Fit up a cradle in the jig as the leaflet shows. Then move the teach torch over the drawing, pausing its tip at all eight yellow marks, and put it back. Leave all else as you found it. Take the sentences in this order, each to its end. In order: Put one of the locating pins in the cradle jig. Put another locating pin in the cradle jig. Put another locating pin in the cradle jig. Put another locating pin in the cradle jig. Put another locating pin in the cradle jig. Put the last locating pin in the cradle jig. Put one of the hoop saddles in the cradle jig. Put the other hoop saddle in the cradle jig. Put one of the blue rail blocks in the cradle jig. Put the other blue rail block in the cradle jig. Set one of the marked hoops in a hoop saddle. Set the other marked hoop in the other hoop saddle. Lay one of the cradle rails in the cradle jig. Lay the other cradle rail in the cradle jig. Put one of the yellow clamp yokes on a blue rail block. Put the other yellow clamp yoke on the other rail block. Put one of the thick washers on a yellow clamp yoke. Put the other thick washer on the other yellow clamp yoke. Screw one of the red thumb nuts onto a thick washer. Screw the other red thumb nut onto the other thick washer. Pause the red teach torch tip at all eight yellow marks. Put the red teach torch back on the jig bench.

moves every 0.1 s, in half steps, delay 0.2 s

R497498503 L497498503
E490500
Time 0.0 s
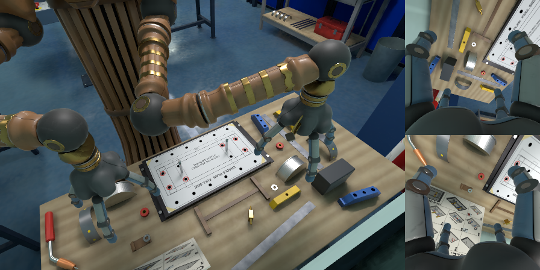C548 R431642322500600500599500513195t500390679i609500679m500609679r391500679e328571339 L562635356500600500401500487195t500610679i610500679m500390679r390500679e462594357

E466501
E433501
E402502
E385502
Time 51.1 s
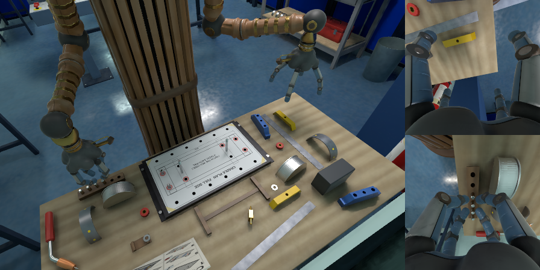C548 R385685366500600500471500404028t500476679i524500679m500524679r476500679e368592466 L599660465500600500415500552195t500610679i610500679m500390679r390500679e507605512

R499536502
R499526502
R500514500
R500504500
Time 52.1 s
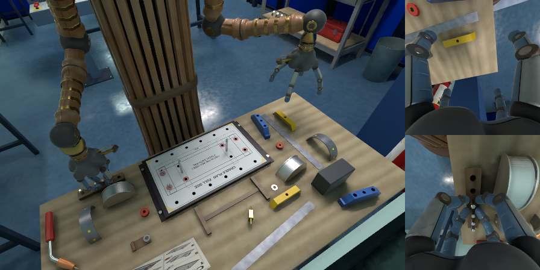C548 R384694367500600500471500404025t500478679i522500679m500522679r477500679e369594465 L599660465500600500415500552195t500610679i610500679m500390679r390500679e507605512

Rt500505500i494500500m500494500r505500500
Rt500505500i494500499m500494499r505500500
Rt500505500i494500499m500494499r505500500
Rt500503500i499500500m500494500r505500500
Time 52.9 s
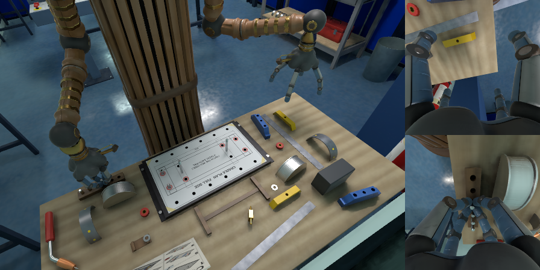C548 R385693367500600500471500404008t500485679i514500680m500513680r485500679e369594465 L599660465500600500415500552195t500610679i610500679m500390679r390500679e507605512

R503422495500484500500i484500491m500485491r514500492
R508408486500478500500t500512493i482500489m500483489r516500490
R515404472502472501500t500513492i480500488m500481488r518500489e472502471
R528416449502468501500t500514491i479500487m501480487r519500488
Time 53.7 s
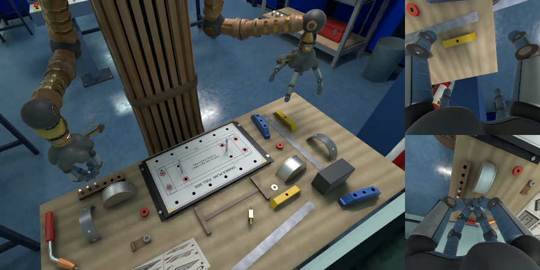C548 R393660351500600500507500400005t500487678i512500679m500512678r487500678e365598450 L599660465500600500415500552195t500610679i610500679m500390679r390500679e507605512

R593496450500460500500e528526424
R602496485499460502500
R604496513498460499500
R600498534498458499500t500511493i482499489m500483490r515500491
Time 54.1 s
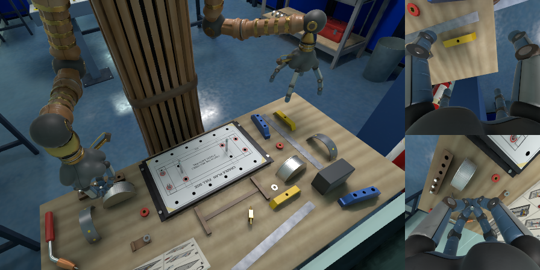C548 R413659339499600500537501407005t500487679i512500679m500512678r487500678e371604433 L599660464500600500415500552195t500610679i610500679m500390679r390500679e507605512

R596500545498458499500t500510494i484499491m500485491r513500493
R594500549500460500500
R594500549501460498500e504504475
R595500551501462498500i485500491m501486492r513500493e508506473
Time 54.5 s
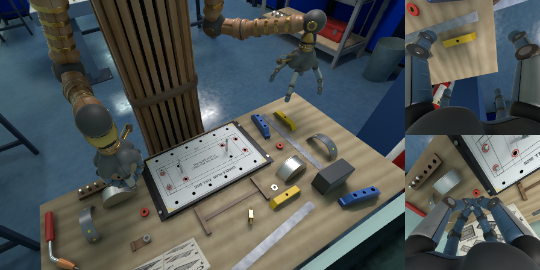C548 R432659347499600499561500421006t500487679i512500679m500512678r487500678e372605430 L599660465500600500415500552195t500610679i610500679m500390679r390500679e507605512

R595506556501464498500t500511494i483500490m501484491r515500492e518508476
R595518556501464498500t500510495i485500491m501486492r513500493e526510478
R592534552501466498500t500510494m501485491r514500492e530510478
R579554543501468498500e527508480
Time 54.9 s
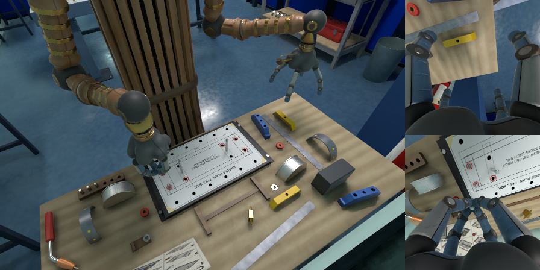C548 R457661360499600499584500445006t500487679i512500679m500512679r487500678e376607423 L599660464500600500415500552195t500610679i610500679m500390679r390500679e507605512

R561572535501470498500t500512493i482500489m500483489r516500491
R538580523501476498500t500513492i480500487m500481488r518500489
R516578513499482497500t500514492i479500487m500480488
R502564505499490497500
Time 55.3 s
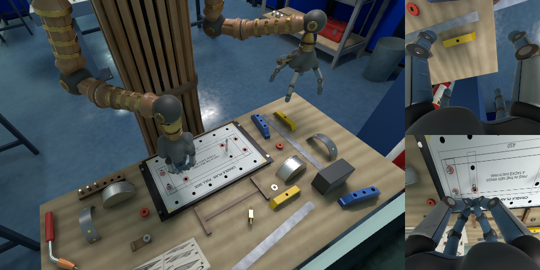C548 R471674367499600500593501464006t500487679i512500679m500512678r487500678e381608420 L599661465500600500415500552195t500610679i610500679m500390679r390500679e507605512

R495546502499494497500m501480487
R493524501
hold
Rt500512493i483500489m501483490r515501491
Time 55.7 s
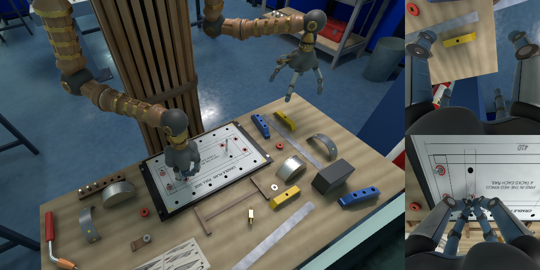C548 R472687368500600500596500471006t500487678i512500679m500512678r487500678e382608419 L599660465500600500415500552195t500610679i610500679m500390679r390500679e507605512

Rt500510495i486500492m501486492r512501493
hold
Rt500510494i485500491
R497498501
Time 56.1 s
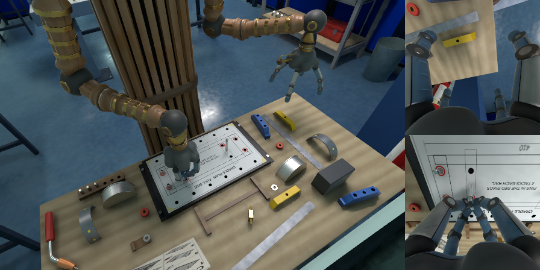C548 R472687368500600499596500471006t500487679i512500679m500513679r487500678e381608419 L599661465500600500415500552195t500610679i610500679m500390679r390500679e507605512

R496496503
hold
hold
hold
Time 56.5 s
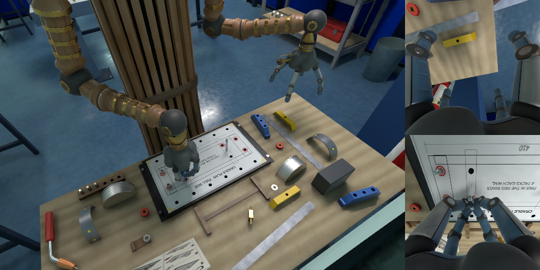C548 R471687368500600499596500471006t500487679i512500679m500513679r487500678e381608419 L599661465500600500415500552195t500610679i610500679m500390679r390500679e507605512

R496500503
R493502505
R491504504
hold
R497502501
R498506499
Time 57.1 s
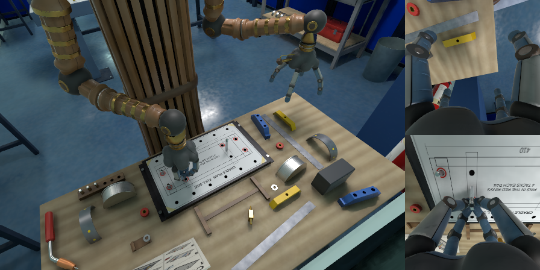C548 R470688369500600499596500471006t500487679i512500679m500513679r487500678e380608420 L599661465500600500415500552195t500610679i610500679m500390679r390500679e507605512

R498510499
R497508501
R498508504
R497510501
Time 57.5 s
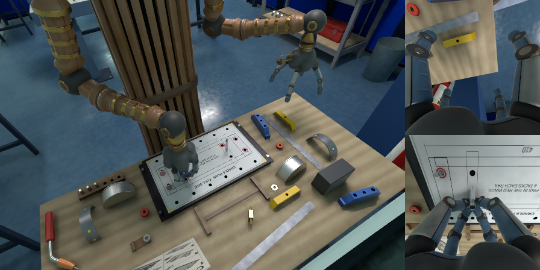C548 R470689369500600499596500471006t500487679i512500679m500513679r487500678e380608420 L599661465500600500415500552195t500610679i610500679m500390679r390500679e507605512

R497510501
R497512501t500511494i483500490m500483490r514500492
R496514503t500512493i482499489m500481488r516500491
R497498501t500513492i480500487m500479486r518500489
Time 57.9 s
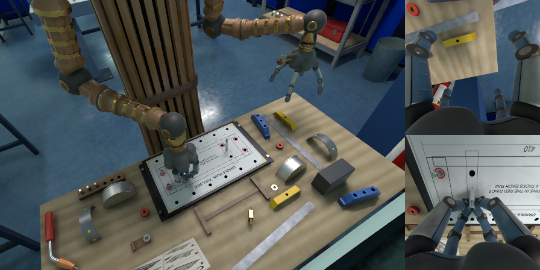C548 R471690369500600499596500471006t500487678i512500679m500513679r487500678e381608420 L599660465500600500415500552195t500610679i610500679m500390679r390500679e507605512

Rm500480487r520500488
R497502501
hold
hold
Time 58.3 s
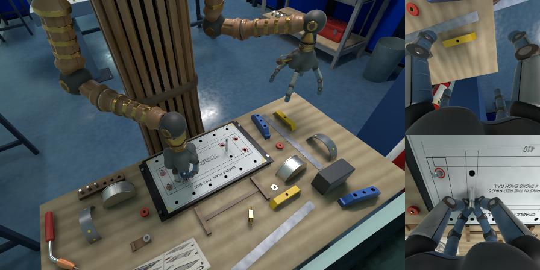C548 R471690369500600499596500471005t500487678i512500678m500512678r487500678e381608420 L599661465500600500415500552195t500610679i610500679m500390679r390500679e507605512

R497500501
R497498501
R497496501
R497494501t500509495i486500492m500486492r514500492
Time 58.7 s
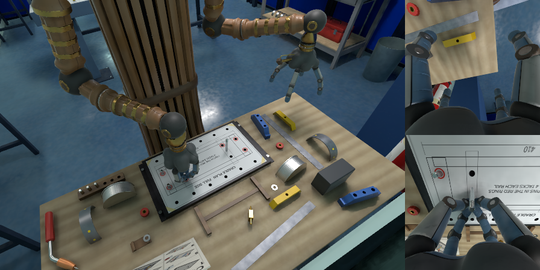C548 R471690369500600499596500471005t500487678i512500678m500513678r487500678e381608420 L599661465500600500415500552195t500610679i610500679m500390679r390500679e507605512

R497496496
hold
Ri485500491
R499502502
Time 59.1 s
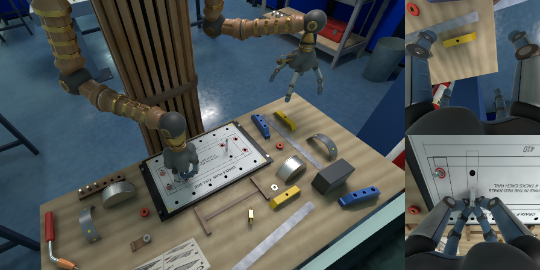C548 R470690368500600499596500471006t500487678i512500679m500513679r487500678e381608420 L599660465500600500415500552195t500610679i610500679m500390679r390500679e507605512

R500504500
R500508500
R497510501
R496510503
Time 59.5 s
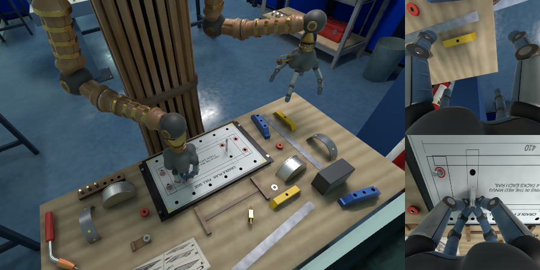C548 R471691368500600499596500471006t500487678i512500679m500513679r487500678e381608420 L599660465500600500415500552195t500610679i610500679m500390679r390500679e507605512

R496510503
R496510503
R497510501
R497508501
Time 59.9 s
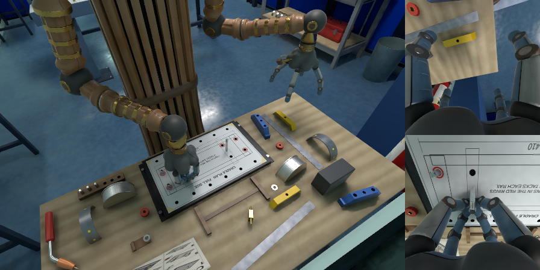C548 R471693368500600499596500471006t500487678i512500679m500513679r487500678e381608420 L599661465500600500415500552195t500610679i610500679m500390679r390500679e507605512

hold
Rt500511494i483499490m500484490r515501491
Rt500512493i481499488m500482489r517501490
Rt500514492i479500487m500480488r519500489
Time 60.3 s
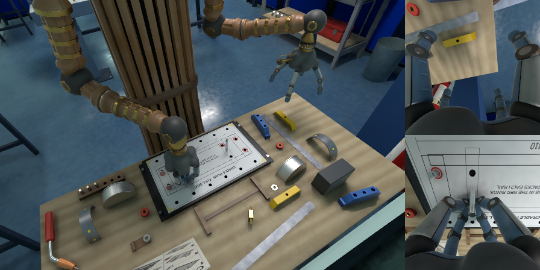C548 R471694368500600499596500471006t500487678i512500679m500513679r487500678e382608420 L599661465500600500415500552195t500610679i610500679m500390679r390500679e507605512

R497500501
hold
Rr519501488
hold
R497498501
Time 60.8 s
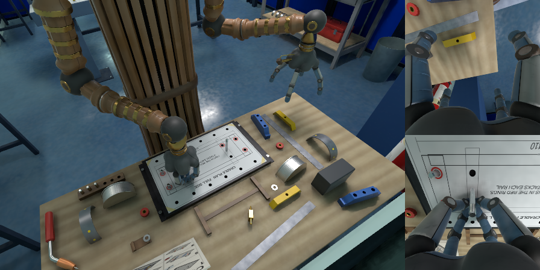C548 R471694368500600499596500471006t500487678i512500679m500513678r487500678e382608420 L599661465500600500415500552195t500610679i610500679m500390679r390500679e507605512

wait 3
Rt500510494i485499491m500486491r514500492
Rt500503499i495500498m500496498r504500498
Rt500499500i501500500m500501500r499500500
Rt500499500i501500500m500501500r499500500
Rt500498499i502500499m500501499r499500499
Rt500498499i502500499m500502499r498500499
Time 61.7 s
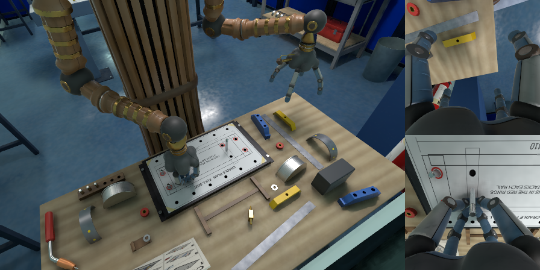C548 R471694368500600499596500471008t500486679i513500679m500514679r485500679e382608420 L599660465500600500415500552195t500610679i610500679m500390679r390500679e507605512

Rt500494500i507500500m500507500r494500500
R499500502t500492500i509500500m500509500r491500500
Rm500507501r493500501
hold
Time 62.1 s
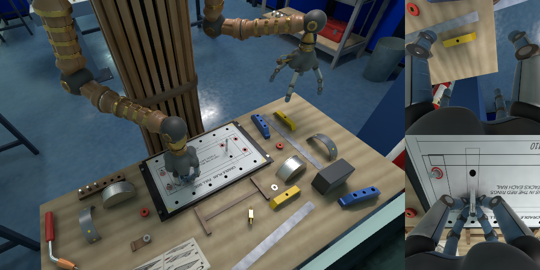C548 R471694368500600499596500471018t500481678i518500678m500519678r481500678e382608420 L599661465500600500415500552195t500610679i610500679m500390679r390500679e507605512

R497492501t500499501
R497470501
R499446497500502500500
R515426485500510500500
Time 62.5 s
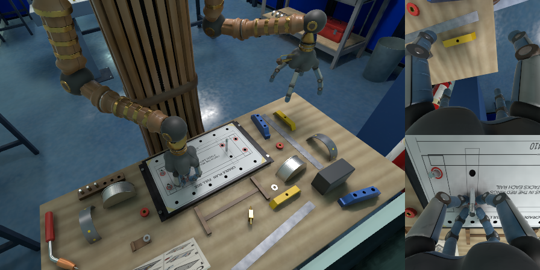C548 R471692368500600499596500471028t500476679i524500678m500524679r476500679e381608420 L599661465500600500415500552195t500610679i610500679m500390679r390500679e507605512

R538418468500518500500
R564436448502524501500
R585460432501526503500
R593480421499530502500
